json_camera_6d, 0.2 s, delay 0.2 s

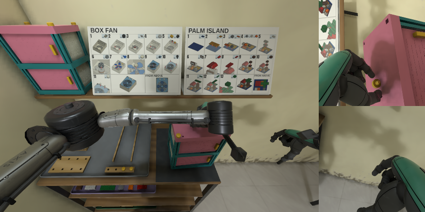R 503 180 462, -8 78 63, 27 -59 76, 49, tips 15 3 125, 15 90 125, 6 43 74, -10 40 66, -21 39 60. L 154 69 458, -36 35 86, -80 36 -48, 15, tips 15 -25 124, 15 -68 125, 7 -43 74, -10 -40 66, -21 -39 60. Base. Head -6 36. Camera 1425, 0 -79 -61
{"right": {"position": [0.503, 0.180, 0.462], "rotation": [-0.960, -0.227, 0.165, 0.270, -0.588, 0.763], "gripper": 0.049, "thumb": [0.015, 0.003, 0.125], "index": [0.015, 0.090, 0.125], "middle": [0.006, 0.043, 0.074], "ring": [-0.010, 0.040, 0.066], "little": [-0.021, 0.039, 0.060]}, "left": {"position": [0.154, 0.069, 0.458], "rotation": [0.479, 0.864, -0.154, -0.801, 0.359, -0.480], "gripper": 0.015, "thumb": [0.015, -0.025, 0.124], "index": [0.015, -0.068, 0.125], "middle": [0.007, -0.043, 0.074], "ring": [-0.010, -0.040, 0.066], "little": [-0.021, -0.039, 0.060]}, "base": [0.000, 0.000, 0.000], "head": [-0.106, 0.629]}

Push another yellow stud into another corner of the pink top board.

{"right": {"position": [0.503, 0.180, 0.462], "rotation": [-0.960, -0.227, 0.165, 0.270, -0.588, 0.763], "gripper": 0.048, "thumb": [0.015, 0.003, 0.125], "index": [0.015, 0.090, 0.125], "middle": [0.006, 0.043, 0.074], "ring": [-0.010, 0.040, 0.066], "little": [-0.021, 0.039, 0.060]}, "left": {"position": [0.153, 0.067, 0.458], "rotation": [0.528, 0.749, -0.401, -0.821, 0.330, -0.465], "gripper": 0.015, "thumb": [0.015, -0.026, 0.124], "index": [0.015, -0.068, 0.125], "middle": [0.006, -0.043, 0.073], "ring": [-0.010, -0.040, 0.066], "little": [-0.021, -0.039, 0.060]}, "base": [0.000, 0.000, 0.000], "head": [-0.106, 0.628]}
